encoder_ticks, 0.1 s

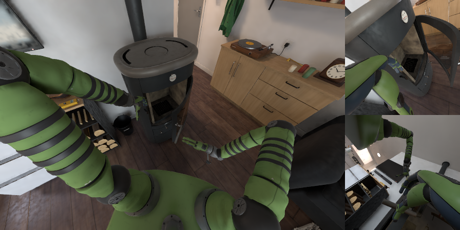R joints 26 74 5 119 -104 -78 -32, 426 -1 744, 32 88 -35, -17 41 89, 56, tips 15 5 146, 23 77 144, 6 77 144. L joints -41 8 -56 137 32 -3 -52, 492 330 923, 0 0 -100, -100 0 0, 118, tips 15 27 141, 23 -110 144, 6 -110 144. Torso joints 424. Camera 46 16 1530, 60 13 -79, 21 -98 0
2342,2895,2101,3399,869,1166,1686,56,15,5,146,23,77,144,6,77,144,1581,2136,1411,3611,2414,2015,1459,118,15,27,141,23,-110,144,6,-110,144,424

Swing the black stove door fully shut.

2329,2913,2102,3365,830,1152,1694,56,14,5,146,23,76,144,6,77,144,1581,2136,1411,3611,2414,2015,1459,118,15,27,141,23,-110,144,6,-110,144,424
